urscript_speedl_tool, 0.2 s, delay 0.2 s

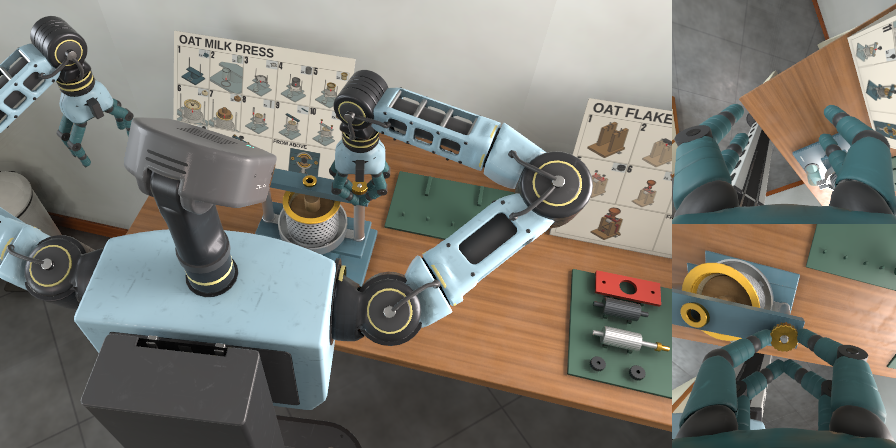R 27 835 699, 0 100 1, 100 0 -4, 22, tips 18 -18 130, 19 19 130, -19 5 126, -19 -6 126. L -455 813 814, 0 100 0, 71 0 70, 84, tips 18 50 131, 19 -50 131, -19 -50 131, -19 50 131. Base. Camera 1083, -1 80 60, 100 2 0

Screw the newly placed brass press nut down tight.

speedl(in_tool([0.009, -0.037, 0.002, -0.05, 0.02, 2.17]), a=5) # right
rq_move(240) # right
set_thumb([0.000, 0.000, 0.000]) # right
set_index([0.000, 0.000, 0.000]) # right
set_middle([0.000, 0.000, 0.000]) # right
set_ring([0.000, 0.000, 0.000]) # right
speedl(in_tool([0.000, 0.000, 0.000, 0.00, 0.00, 0.00]), a=5) # left
rq_move(64) # left
set_thumb([0.000, 0.000, 0.000]) # left
set_index([0.000, 0.000, 0.000]) # left
set_middle([0.000, 0.000, 0.000]) # left
set_ring([0.000, 0.000, 0.000]) # left
set_base([0.000, 0.000, 0.00])
